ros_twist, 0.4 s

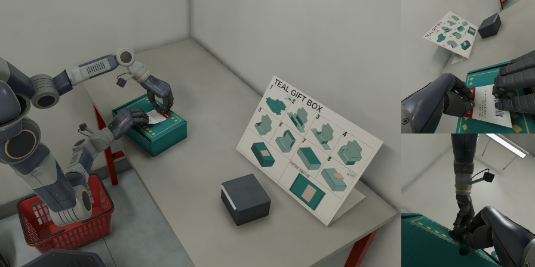R 535 59 898, 90 4 -44, 44 -5 90, 0, tips 16 41 124, 21 51 126, 3 54 125, -11 56 120, -27 57 109. L 621 59 890, 6 -4 -100, -55 83 -7, 4, tips 15 -38 124, 21 -56 126, 4 -56 126, -12 -56 122, -28 -59 109. Base. Camera 22 -927 1774, 47 59 -66, 78 -63 0

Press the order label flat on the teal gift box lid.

right_twist: {linear: {x: 0.001, y: -0.002, z: 0.003}, angular: {x: 0.00, y: 0.00, z: 0.00}}
right_gripper: {position: 0.003}
right_thumb: {thumb_x: -0.003, thumb_y: -0.027, thumb_z: 0.006}
right_index: {index_x: 0.000, index_y: 0.017, index_z: 0.005}
right_middle: {middle_x: 0.000, middle_y: 0.016, middle_z: 0.003}
right_ring: {ring_x: 0.000, ring_y: 0.010, ring_z: 0.000}
right_little: {little_x: 0.001, little_y: 0.007, little_z: 0.000}
left_twist: {linear: {x: 0.000, y: 0.000, z: 0.000}, angular: {x: 0.00, y: 0.00, z: 0.00}}
left_gripper: {position: 0.004}
left_thumb: {thumb_x: -0.003, thumb_y: 0.001, thumb_z: 0.000}
left_index: {index_x: 0.000, index_y: 0.000, index_z: 0.000}
left_middle: {middle_x: 0.000, middle_y: 0.000, middle_z: 0.000}
left_ring: {ring_x: 0.000, ring_y: 0.000, ring_z: 0.000}
left_little: {little_x: 0.000, little_y: 0.000, little_z: 0.000}
cmd_vel: {linear: {x: 0.000, y: 0.000}, angular: {z: 0.000}}
